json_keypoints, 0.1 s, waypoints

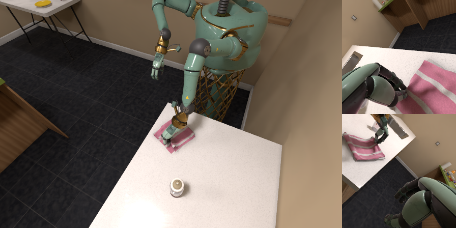R 382 30 134, 0 0 -100, 77 64 0, 36, tips 13 15 104, 18 64 105, 3 64 105. L 441 368 44, -6 -3 -100, -92 -38 7, 0, tips 13 -36 103, 18 -46 104, 4 -44 103. Camera 539 676 714, -19 -54 -82, -94 33 0
{"right": {"points": [382.4, 29.1, 253.5, 361.0, 11.6, 133.5, 403.8, 47.6, 133.6], "thumb": [12.7, 15.2, 104.5], "index": [17.8, 63.6, 105.4], "middle": [3.3, 64.0, 105.2]}, "left": {"points": [448.6, 371.5, 164.2, 432.3, 364.4, 45.1, 450.7, 372.1, 43.8], "thumb": [13.4, -35.9, 102.7], "index": [17.7, -46.4, 104.3], "middle": [3.9, -44.4, 103.3]}}

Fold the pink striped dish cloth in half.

{"right": {"points": [382.6, 29.3, 253.3, 361.6, 11.6, 133.2, 404.2, 48.1, 133.5], "thumb": [12.2, 14.3, 104.7], "index": [17.7, 63.6, 105.3], "middle": [3.3, 64.1, 105.1]}, "left": {"points": [456.1, 374.1, 151.1, 439.1, 366.9, 32.1, 457.5, 374.5, 30.7], "thumb": [14.4, -49.7, 96.3], "index": [16.6, -36.4, 99.7], "middle": [4.0, -41.7, 102.1]}}
